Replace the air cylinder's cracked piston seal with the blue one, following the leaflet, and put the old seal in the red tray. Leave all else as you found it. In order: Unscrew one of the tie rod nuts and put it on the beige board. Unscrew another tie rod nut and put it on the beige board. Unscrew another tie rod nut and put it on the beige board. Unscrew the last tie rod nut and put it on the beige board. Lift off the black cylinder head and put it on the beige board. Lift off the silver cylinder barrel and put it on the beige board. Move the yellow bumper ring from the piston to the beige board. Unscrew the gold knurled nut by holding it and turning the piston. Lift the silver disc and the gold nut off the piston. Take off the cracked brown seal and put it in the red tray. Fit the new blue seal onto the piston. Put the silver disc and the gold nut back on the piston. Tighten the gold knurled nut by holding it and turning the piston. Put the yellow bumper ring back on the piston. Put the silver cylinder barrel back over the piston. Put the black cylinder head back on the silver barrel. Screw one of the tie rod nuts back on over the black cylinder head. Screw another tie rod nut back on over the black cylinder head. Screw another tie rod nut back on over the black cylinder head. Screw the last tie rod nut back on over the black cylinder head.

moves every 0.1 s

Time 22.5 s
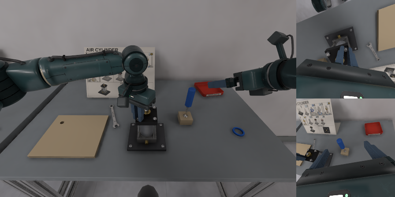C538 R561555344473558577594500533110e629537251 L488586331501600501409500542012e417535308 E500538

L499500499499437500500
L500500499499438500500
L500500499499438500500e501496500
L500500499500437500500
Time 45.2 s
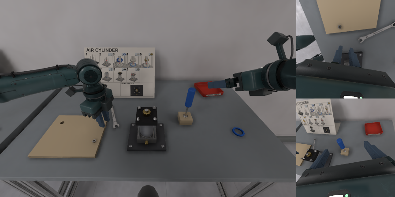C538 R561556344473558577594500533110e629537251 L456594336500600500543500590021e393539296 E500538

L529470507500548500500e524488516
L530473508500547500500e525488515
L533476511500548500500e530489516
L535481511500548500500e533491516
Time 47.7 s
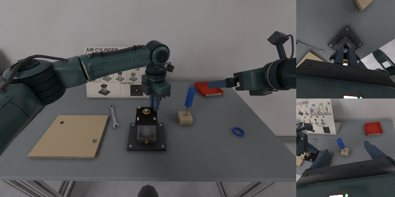C538 R561555344473558577594500533110e629537251 L504587346500600500556500417012e437536312 E500538

hold
L500500501500476500500
L500500500500452500500
L500500500500441500500
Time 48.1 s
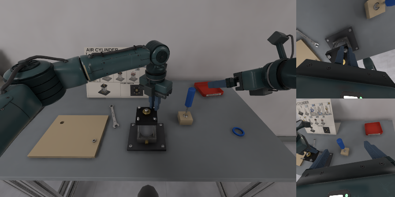C538 R561555344473558577594500533110e629537251 L504587347500600500585500448012e437537312 E500538

L500500500500441500500e500498500
L500500500500441500500
L500500499500441500500
L500500499500441500500e500497500
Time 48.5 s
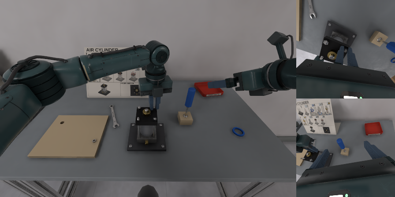C538 R561556344473558577594500533110e629537251 L503587347500600500595500530012e437537312 E500538

L500500499500440500500
L500500500500440500500
L500500500500441500500e500499500
L500500500500441500500
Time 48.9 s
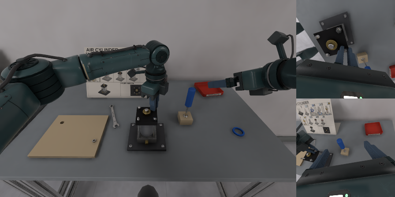C538 R561555344473558577594500533110e630538251 L503587346500600500540500592012e437536312 E500538

L500500500500440500500e501495500
L500500500500441500500
L501500501500440500500
L501500501500441500500
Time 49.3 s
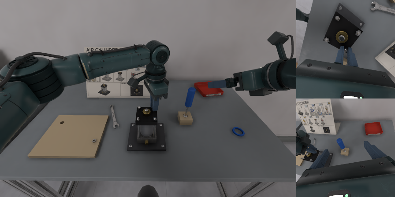C538 R561555344473558577594500533110e630537251 L503587346500600500458500591012e437535312 E500538

L501500501500440499500e500497500
L501500501500440499500
L501500501501440500500
L500500501501441500500
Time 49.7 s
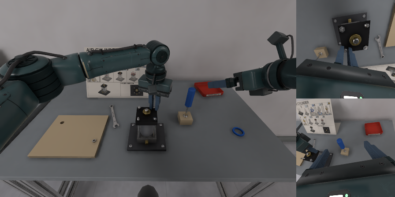C538 R561555344473558577594500533110e630537251 L503587346500600500404500528012e437534312 E500538

L500500501500441500500e499495499
L500500501500440500500
L500500501500441500500
L499500501501441500500
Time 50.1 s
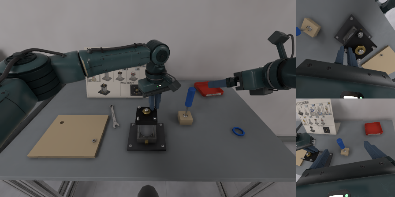C538 R561555344473558577594500533110e629537251 L504586346500600500416500446012e437533312 E500538

L499500501501441500500e499496500
L499500500500449500500
L499500500500460500500
L499500500500475500500
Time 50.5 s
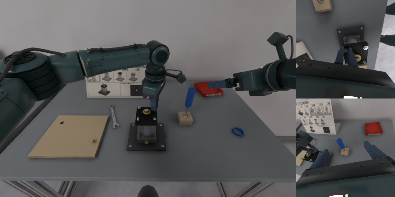C538 R561556344473558577594500533110e629537251 L504587346500600500467500406012e437532312 E500538

L499500500500488500514
L499500500500496500508
hold
L500500500
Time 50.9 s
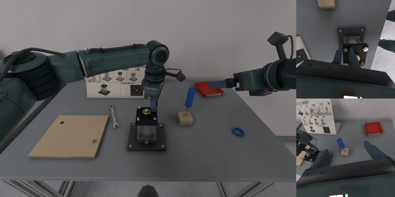C538 R561556344473558577594500533110e629537251 L504587346500600500473500404020e436532312 E500538

L500500500500505501500
L500500500500525501500
L500500500500548500500e500501500
L500500500500560500500
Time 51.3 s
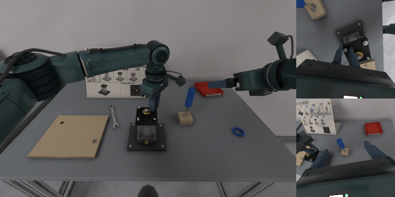C538 R561556344473558577594500533110e629537251 L503587346500600500433500425020e437533312 E500538

L500500500500562500500
L501500500500563500500e500502500
L500500500500563500500
L500499500500563500500
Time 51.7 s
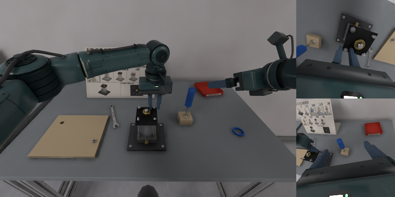C538 R561555344473558577594500533110e629537251 L503586346500600500400500505020e437534312 E500538

L500500499500563500500e502501501
L500500500500563500500
L500500501500563500500
L500500501500563500500e500501500
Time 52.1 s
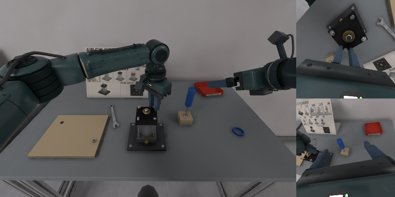C538 R561555344473558577594500533110e629537251 L503586346500600500442500582020e437535312 E500538

L500500500500562500500
L500500499500562500500
L500501499500562500500
L500501500500562500500e500501500
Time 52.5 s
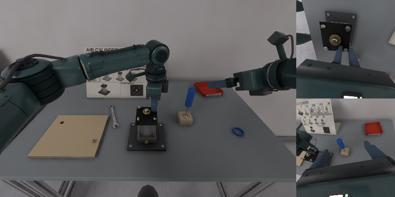C538 R561555344473558577594500533110e629537251 L503586346500600499527500596020e437536312 E500538

L499500500501563500500
L500500501501563500500
L500500500500563500500e501499500
L501500500500563500500
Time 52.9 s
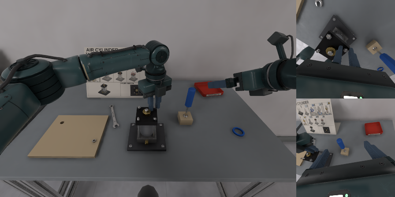C538 R561555344473558577594500533110e629537251 L503586346500600500593500538020e437536312 E500538

L500500501500563500500
L500501500500562500500
L500500500500561500500e500501500
L500499499500552500500
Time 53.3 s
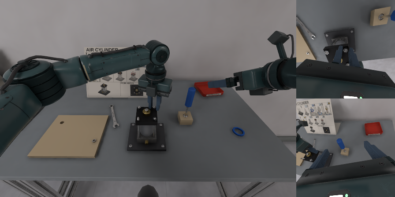C538 R561555344473558577594500533110e629538251 L503587346500600500589500454020e437537312 E500538

L500500500500540500500
L500501500500525500500
L500500500500512500480
L500499500500504500500
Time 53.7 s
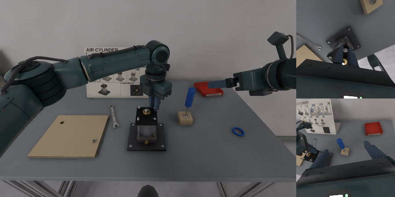C538 R561556344473558577594500533110e629537251 L504587346500600500570500428013e437537312 E500538

hold
hold
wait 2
L500500500500475500500e498496499
L501499500501450500500
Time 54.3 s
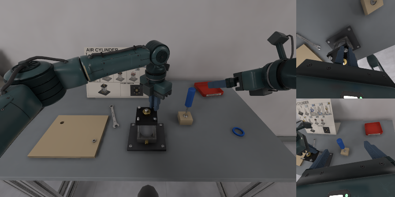C538 R561555344473558577594500533110e629537251 L504586346500600500578500437012e437537312 E500538

L501499500500439500500
L501499500500439500500e501497500
L501499501500437500500
L500499501500437500500
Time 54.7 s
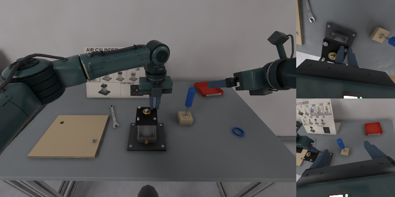C538 R561555344473558577594500533110e630537251 L504587346500600500598500520012e437536312 E500538

L501499501500437500500
L501499501501437500500e501496500
L501499501501437500500
L501499501500437500500
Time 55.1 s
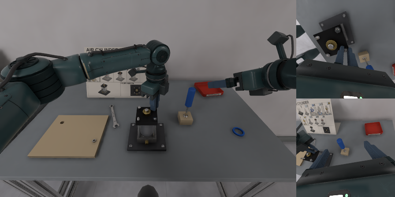C538 R561555344473558577594500533110e630537251 L503586346500600500545500589012e437535312 E500538

L501499500500437500500e501498500
L501500500500437500500
L500500500500437500500
L500500500500438500500e500498500
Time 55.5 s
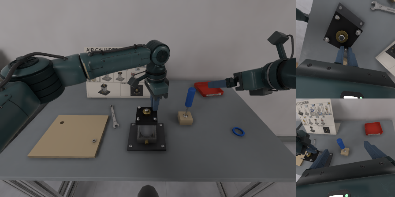C538 R561555344473558577594500533110e629537251 L503586346500600500458500591012e437535312 E500538

L500500500500437500500
L500500500500437500500
L500500500501437500500e500496500
L500499500501437500500
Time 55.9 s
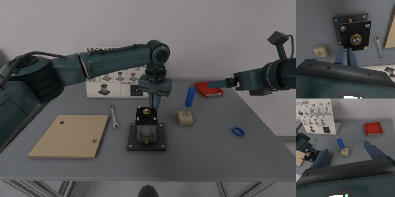C538 R561555344473558577594500533110e630537251 L503586346500600500403500523012e437534312 E500538

L500499500500438500500
L500499499500437500500e498497499
L500499499500437500500
L500500499500439500500
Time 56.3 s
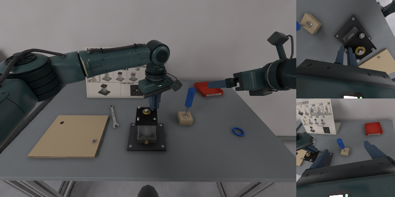C538 R561556344473558577594500533110e629537251 L504586346500600500421500439012e437533311 E500538

L500500500500448500500e499497499
L500499500500460500500
L500499500500475500500
L500499500500488500514
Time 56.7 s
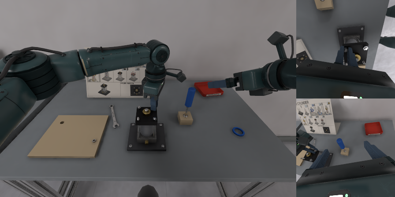C538 R561555344473558577594500533110e629537251 L504586346500600500469500405012e437532311 E500538

L500499500500496500508
hold
hold
L500500500500504500500
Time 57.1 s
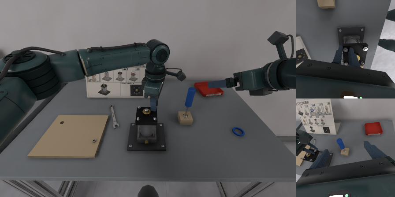C538 R561555344473558577594500533110e629537251 L504586346500600500473500404020e437532311 E500538

L500500500500525500500
L500500500500548500500e500501500
L500501500500560500500
L500500500500562500500
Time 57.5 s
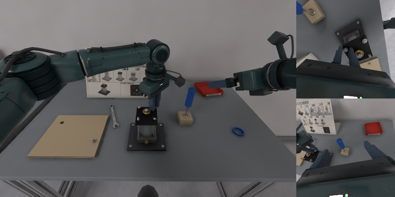C538 R561555344473558577594500533110e629537251 L504586346500600500426500433020e437533312 E500538

L500500500500563500500e499503500
L500500501500563500500
L500500501500562500500e500501500
L500501500500563500500
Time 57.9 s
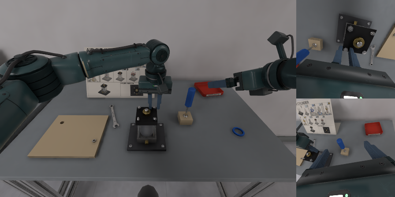C538 R561555344473558577594500533110e629537251 L503586346500600500401500516020e437534312 E500538

L500500500500563500500
L500500500500563500500e500501500
L501500500500563500500
L500500500500563500500
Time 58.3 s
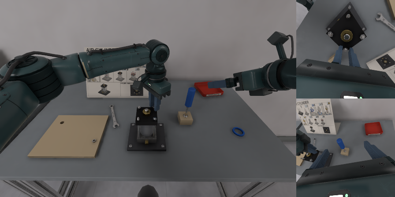C538 R561555344473558577594500533110e629537251 L503586346500600500451500587020e437535312 E500538

L500500500500563500500e500502500
L500500500500562500500
L500501500500562500500e501498500
L500501500500563500500
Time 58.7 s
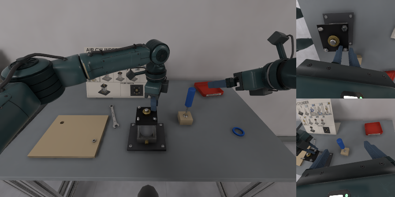C538 R561555344473558577594500533110e629537251 L503586346500600499538501593020e437535312 E500538

L500500500501563500500
L501500500501562500500
L500500500500563500500e500500500
L500500500500563500500
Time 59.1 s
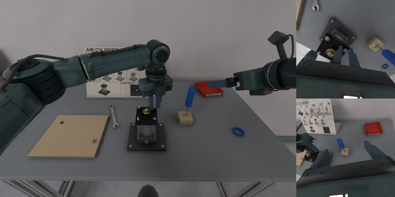C538 R561555344473558577594500533110e629537251 L504586346500600500596500528020e437536312 E500538

L500500500500563500500
L500501500500561500500
L500499500500552500500e500500500
L500499500500540500500
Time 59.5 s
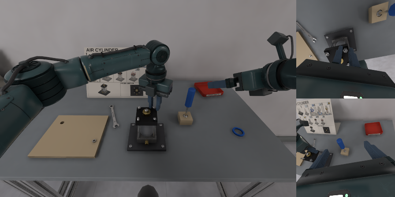C538 R561556344473558577594500533110e629537251 L504587346500600500585500447020e437537312 E500538

L500500500500525500500
L500501500500513500480
L500500500
hold
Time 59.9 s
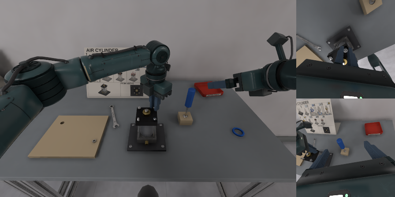C538 R561556344473558577594500533110e629538251 L504587346500600500569500428013e437537312 E500538

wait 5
L500499499
hold
hold
L500499499500475500500e498497499
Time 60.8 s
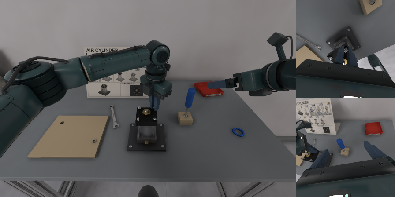C538 R561556344473558577594500533110e629538251 L504587346500600500570500428012e437537312 E500538

L499499499500450500500
L499499499500438500500
L500499498500437500500e500497500
L500499498500437500500
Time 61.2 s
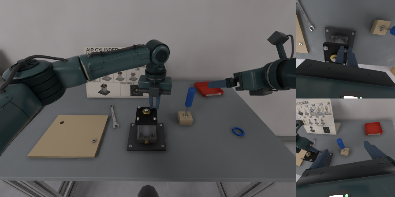C538 R561555344473558577594500533110e629537251 L503586346500600500600500499012e437536312 E500538

L500499498500437500500
L500499498500438500500e500498500
L500499498499437500500
L500499498500437499500
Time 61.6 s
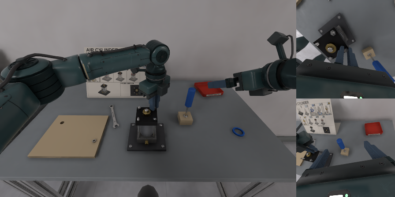C538 R561556344473558577594500533110e629537251 L503586346500600500564500577012e437536312 E500538

L501499499500437500500e499497499
L501499499500436500500
L501499499500436500500
L501499499500438499500e500497500
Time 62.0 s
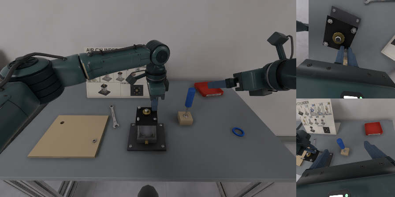C538 R561556344473558577594500533110e630537251 L503586346499600500478500598012e437535312 E500538

L501499500500438499500
L501499500500438499500
L501499500500437499500e500497500
L501499500500437500500
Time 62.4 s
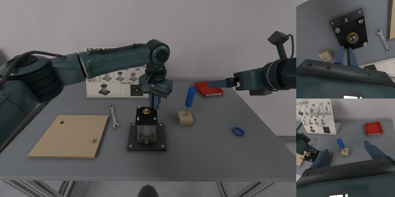C538 R561555344473558577594500533110e630537251 L503586346500600500410500545012e437534312 E500538

L501499500500437500500
L501499500500438500500e501498500
L500499500500438500500
L500499500501437500500e498495499
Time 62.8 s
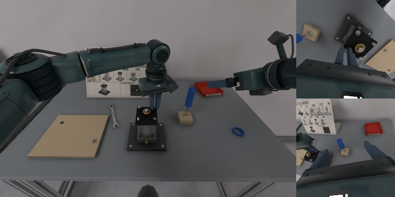C538 R561555344473558577594500533110e629537251 L504586346500600500409500458012e437533312 E500538

L500499500501439500500
L500499500500448500500
L500499500500459500500
L500498500500475500500e499496499
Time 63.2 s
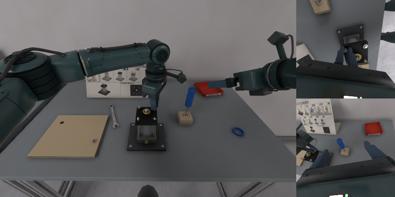C538 R561555344473558577594500533110e629537251 L504586346500600500462500407012e437532311 E500538

L500498500500488500514
L500498500500496500508
L499499499500499500500
hold
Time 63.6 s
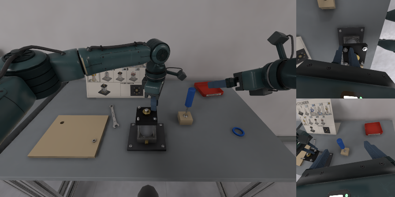C538 R561555344473558577594500533110e629537251 L504585346500600500473500404020e437531311 E500538

L500501500500504500500
L500501500500525500500
L500501500500548500500
L500500500500560500500e500501500
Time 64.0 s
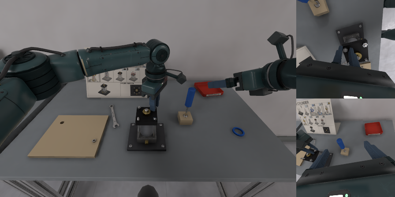C538 R561555344473558577594500533110e629537251 L504586346500600500442500418020e437533312 E500538

L500500500500562500500
L500500500500563500500
L500501500500563500500e500501500
L500500500500563500500
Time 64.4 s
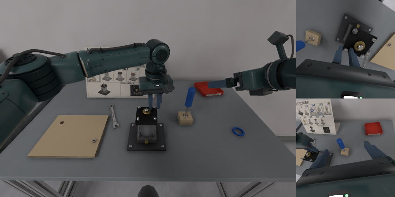C538 R561555344473558577594500533110e629537251 L504586346500600500400500494020e437533312 E500538

L500499500500562500500
L500500500500563500500
L500501500500563500500e500501500
L500501500500562500500
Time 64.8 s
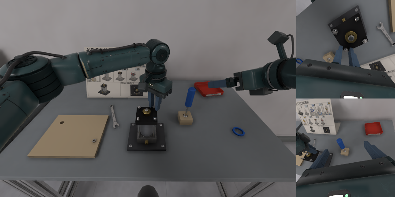C538 R561555344473558577594500533110e629537251 L503586346500600500433501574020e437534312 E500538

L500500500501563500500
L500500500500563500500
L499500500500563500500e499501500
L500500500500562500500
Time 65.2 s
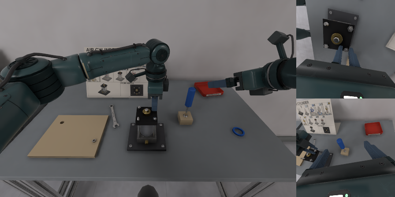C538 R561555344473558577594500533110e629537251 L503586346500600499517500599020e437535312 E500538

L500500500500563500500
L500501500500563500500e500501500
L500500501501562500500
L500499501501562500500
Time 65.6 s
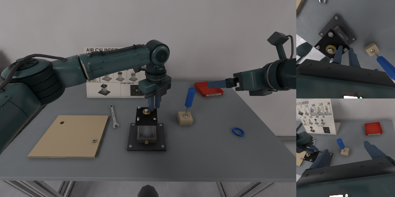C538 R561556344473558577594500533110e629537251 L503586346500600500588500548020e437536312 E500538

L501500500500562500500e501501500
L501500500500563500500
L501499500500561500500
L500499500500552500500e500500500
